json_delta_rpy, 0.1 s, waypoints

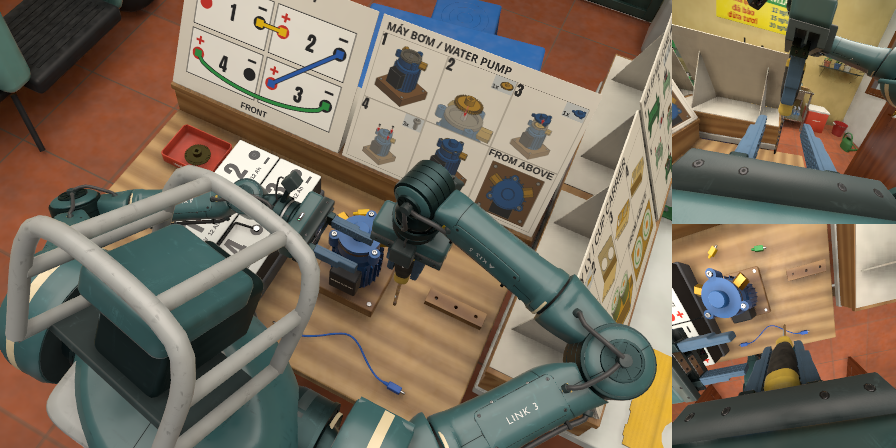R 375 -134 287, 0 0 -100, -1 -100 0, 29. L 377 -54 260, -1 -100 0, -100 1 -1, 48. Base. Camera -98 -231 1163, 48 22 -85, 47 -88 3

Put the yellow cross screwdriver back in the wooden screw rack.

{"right": {"position": {"x": 0.4, "y": 0.0, "z": 0.8}, "grip": 0.00}, "left": {"position": {"x": -5.1, "y": -43.7, "z": 0.4}, "rotation": {"roll": 0.4, "pitch": 0.8, "yaw": 0.5}}, "base": {"forward": -0.3, "left": 0.0, "turn_left": 0.0}}
